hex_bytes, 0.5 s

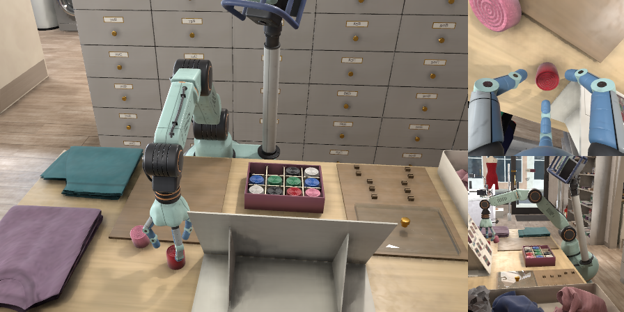R -158 754 807, 0 100 0, 99 0 -12, 69, tips 0 -43 147, 37 22 147, -37 21 147. Base. Camera 822, 0 52 85, 100 1 0

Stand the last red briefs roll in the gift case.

7F98098EB80080080083B800800800800800800800800800800800800
